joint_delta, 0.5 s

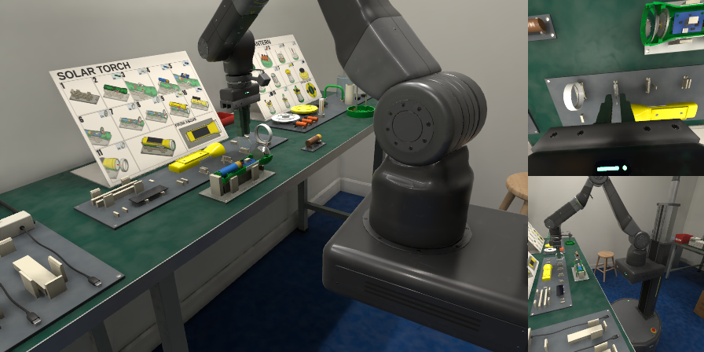R joints 16 46 80 0 54 -12, 561 -210 71, 0 0 -100, 7 100 0, 13. Torso joints 436. Base. Camera -31 561 370, 52 -75 -41, -83 -55 -5

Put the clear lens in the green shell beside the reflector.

R499503502500494501500 B500500500
